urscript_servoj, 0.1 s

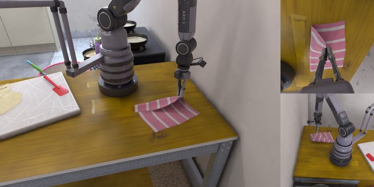R joints 2 46 128 -1 6 -71, 341 -15 91, 1 0 -100, 94 -35 1, 2. Camera 557 -656 549, -44 69 -57, 84 54 -1
servoj([0.0433, 0.8098, 2.2287, -0.0183, 0.0969, -1.2345])
rq_move(251)

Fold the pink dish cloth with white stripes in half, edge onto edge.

servoj([0.0373, 0.8353, 2.1546, -0.0078, 0.1454, -1.3873])
rq_move(255)
